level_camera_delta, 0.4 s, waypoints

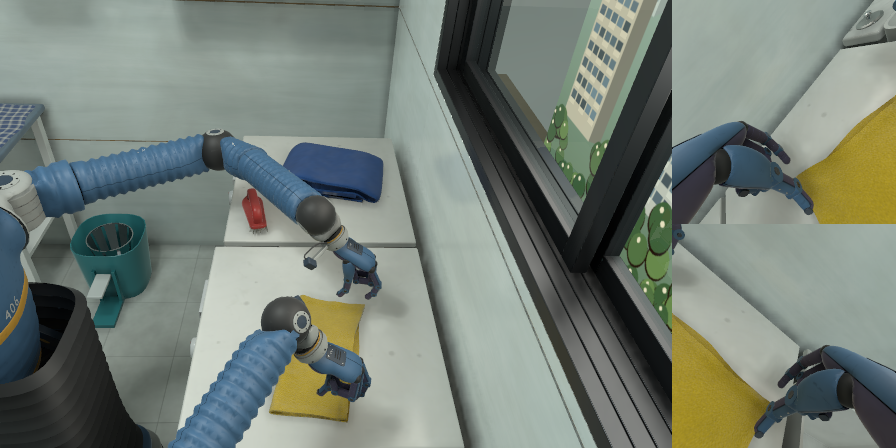R 45 924 615, 0 100 0, 99 0 -12, 31, tips 16 8 144, 15 74 142, 6 34 79, -9 31 70. L 84 926 888, 0 100 0, -99 0 12, 32, tips 15 -8 144, 15 -74 142, 6 -35 78, -9 -31 70. Camera 996, 3 63 78, 100 -4 0

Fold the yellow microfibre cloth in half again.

R503482500500500500499t498500500i500500500m500500501r500500500 L503481500500500500499t500500500i500500500m501501502r500500500
